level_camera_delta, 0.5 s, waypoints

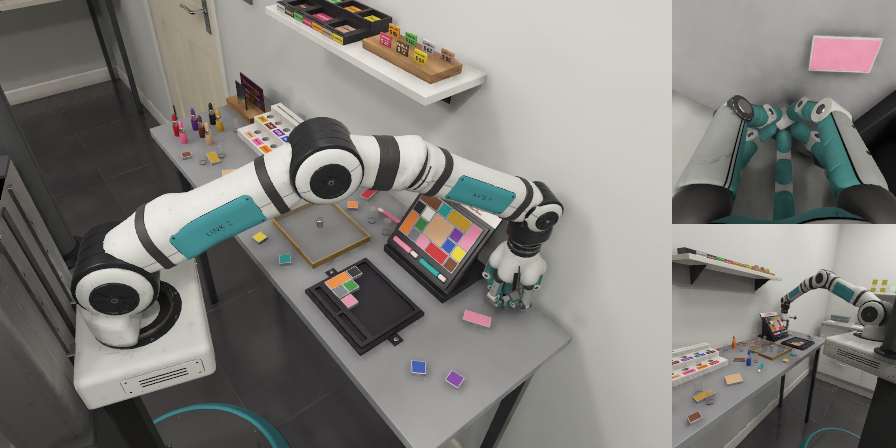R 363 805 669, 4 100 3, -28 -1 96, 18, tips 0 -17 144, 18 -6 146, 9 14 145, -10 14 146, -16 -6 146. Base. Camera 826, 0 67 74, 100 0 0

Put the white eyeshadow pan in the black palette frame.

R464454475500500500485t500501500i492502496m498494497r503495497l507503496 B500500500
